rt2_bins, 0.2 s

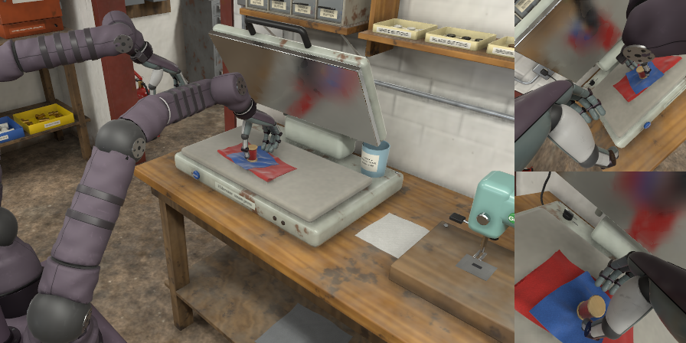R 746 -41 878, 0 0 -100, 100 -1 0, 57, tips 15 6 140, 22 78 141, 4 78 141, -13 78 136, -28 80 121. L 584 155 1017, 1 -1 -100, -98 20 -1, 56, tips 15 -6 139, 21 -77 140, 4 -77 140, -13 -78 136, -27 -81 121. Camera -121 -931 1498, 61 62 -49, 71 -70 0

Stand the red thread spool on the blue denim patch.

0 126 128 129 128 128 128 128 128 128 128 128 128 128 128 128 128 128 128 128 128 128 128 128 128 128 128 128 128 130 128 128 128 128 128 128 128 128 128 128 128 128 128 128 128
